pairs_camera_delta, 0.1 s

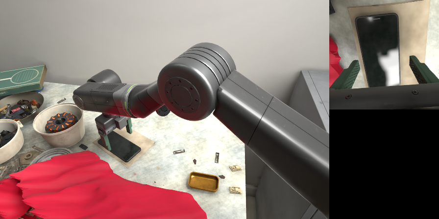R -162 102 802, 5 78 63, 63 -51 58, 90. Camera 613, -5 -78 -63

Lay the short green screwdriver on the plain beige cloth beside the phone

position x=+22 y=-36 z=+14 rotation rx=+2.1 ry=+1.9 rz=+4.3 grip=-40
